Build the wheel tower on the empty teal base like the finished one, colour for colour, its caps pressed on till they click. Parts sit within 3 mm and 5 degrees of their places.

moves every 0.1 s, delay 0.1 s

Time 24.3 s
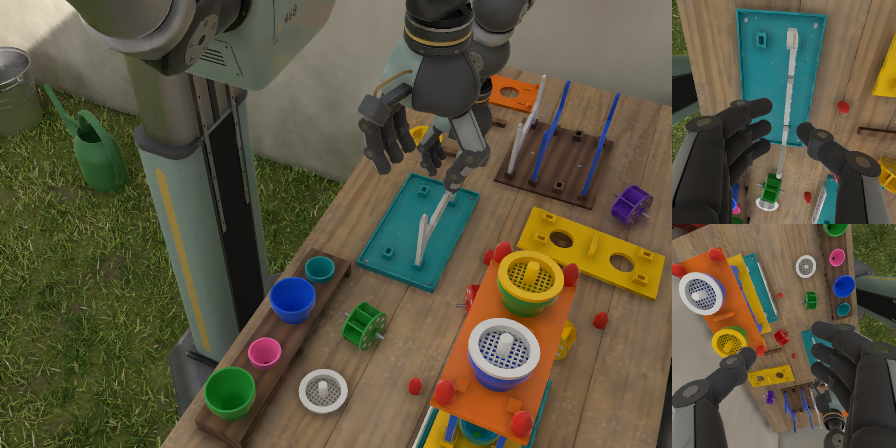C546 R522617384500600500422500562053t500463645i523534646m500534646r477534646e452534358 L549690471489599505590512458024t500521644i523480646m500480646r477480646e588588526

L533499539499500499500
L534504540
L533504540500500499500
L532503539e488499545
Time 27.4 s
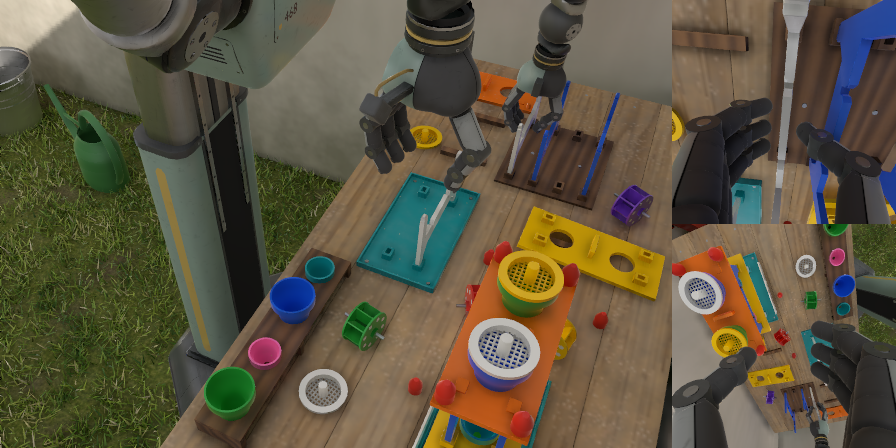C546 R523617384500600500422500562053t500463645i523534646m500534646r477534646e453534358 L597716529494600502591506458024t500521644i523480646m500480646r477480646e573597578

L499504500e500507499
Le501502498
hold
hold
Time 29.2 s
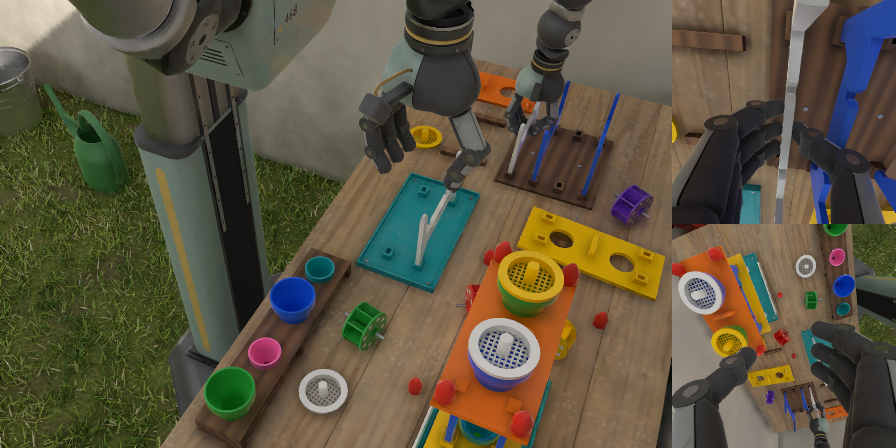C546 R523617384500600500422500562053t500463645i523534646m500534646r477534646e452534358 L597718529494600502591506458003t500513645i523492646m500492646r477492646e573600578

L498480498i500516492m500516492
L494472493
L489468484
L482470473e506488492
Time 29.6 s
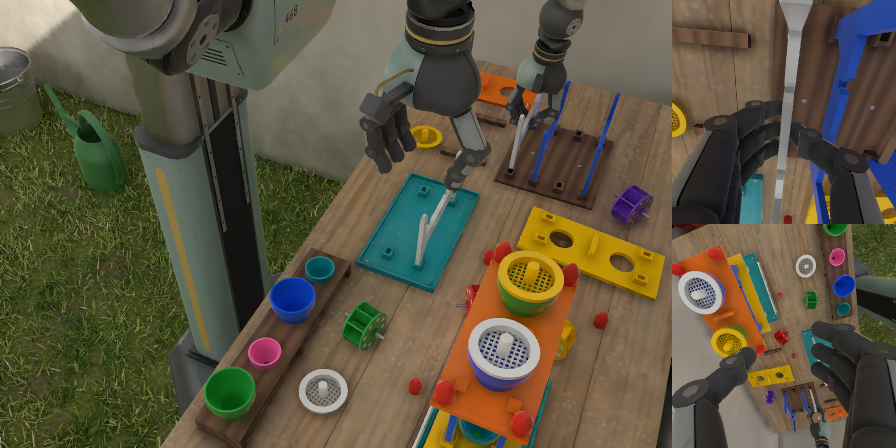C546 R523617384500600500422500562053t500463645i523534646m500534646r477534646e452534358 L596712528494600502591506458002t500511644i523492646m500492646r477492646e571597580

L476473465500500500500e511489484
L473476461e514492479
L473479460e515493473
L471480460e516492470
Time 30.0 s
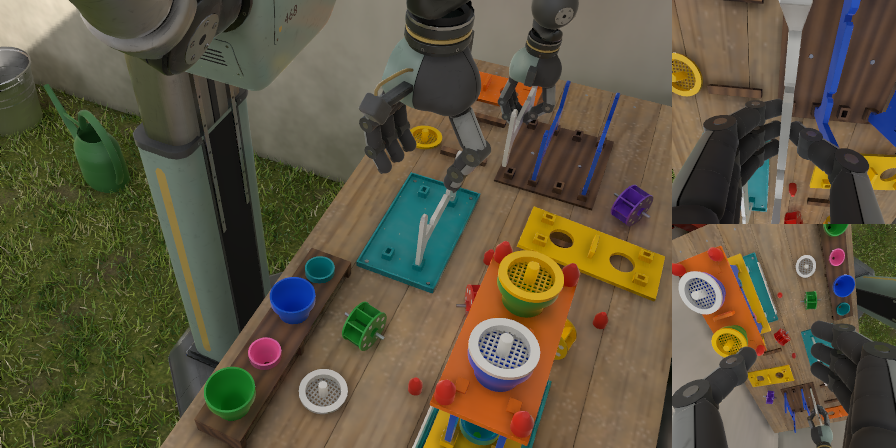C546 R523616384500600500422500562053t500463645i523534646m500534646r477534646e453534358 L588700515494600502591506458002t500511644i523492646m500492646r477492646e575593574

L469481461500500500500
L466484464
L461487465e514489461
L457492470e512488458
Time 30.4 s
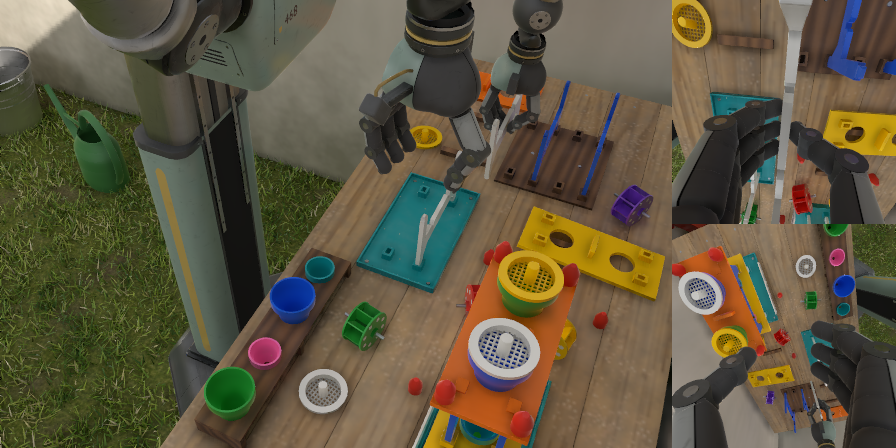C546 R523617384500600500422500562053t500463645i523534646m500534646r477534646e452534358 L576691498495600502591506458001t500511644i523492646m500492646r477492646e582590561

L455495474e510492458
L452499477
L451501480
L449504481
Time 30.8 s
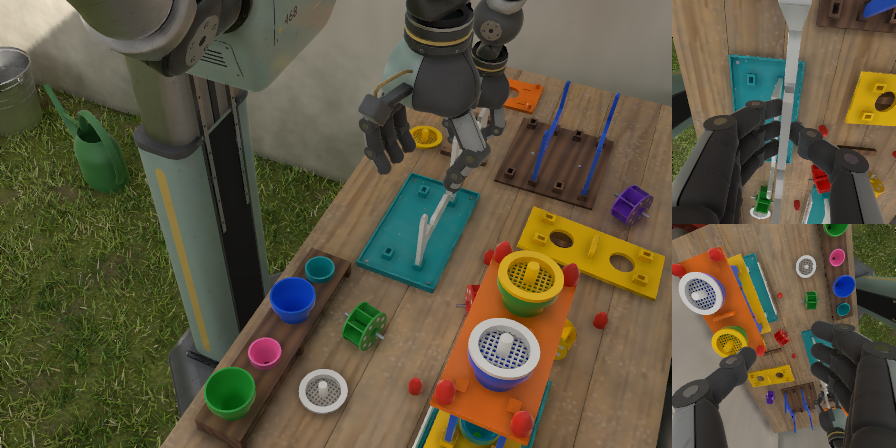C546 R522617384500600500422500562053t500463645i523534646m500534646r477534646e452534358 L558688485495600502591506458001t500511644i523492646m500492646r477492646e587587542

L453508483
L461519486
L472531490e495527465
L486536495
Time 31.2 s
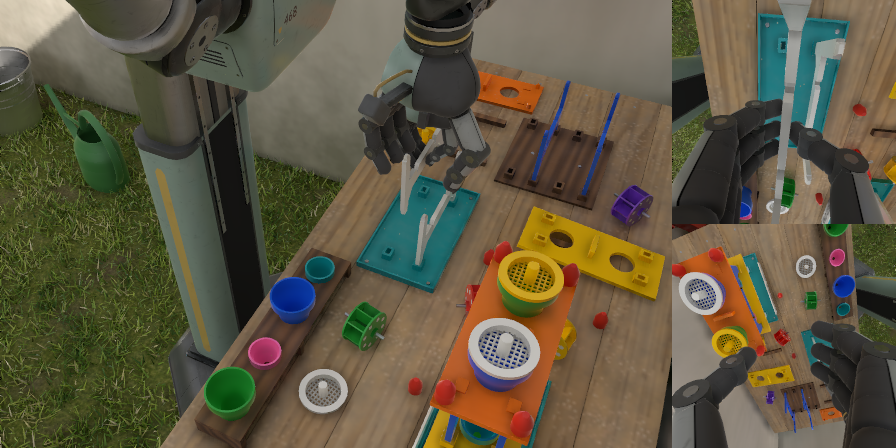C546 R522617384500600500422500562053t500463645i523534646m500534646r477534646e452534359 L535693475494600503591506458001t500511644i523492646m500492646r477492646e587594519

L495536499
L499531502
L500523502
L500512501
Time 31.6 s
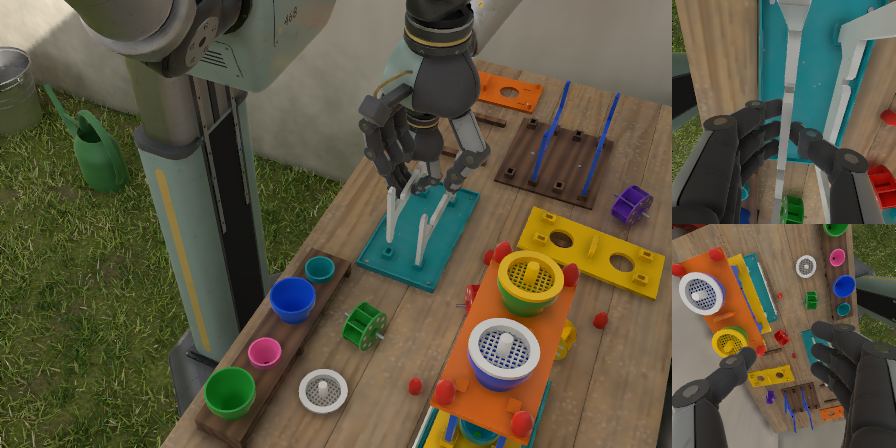C546 R522617384500600500422500562053t500463645i523534646m500534646r477534646e452535359 L532707474494600503591507459001t500511644i523492646m500492646r477492646e586606514

hold
hold
hold
hold
